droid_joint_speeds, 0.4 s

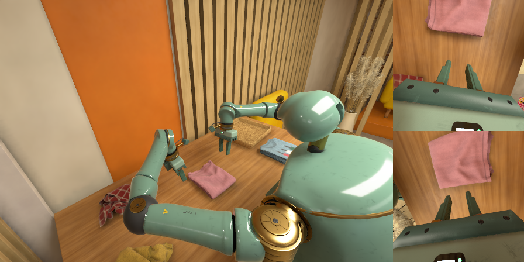R joints 108 29 -83 93 -114 110 -60, 539 -83 910, -8 18 -98, 100 0 -9, 34. L joints 107 42 -82 93 -114 112 -84, 556 185 910, -8 -21 -97, -99 16 5, 34. Torso joints 180. Base. Camera 37 504 1477, 67 -55 -50, -66 -75 -6

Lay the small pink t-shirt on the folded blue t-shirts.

[0.00, 0.01, 0.01, 0.04, 0.00, 0.01, 0.03, 0.69, 0.00, 0.04, 0.00, 0.05, 0.00, 0.00, 0.00, 0.69, 0.000, 0.000, 0.000, 0.000]
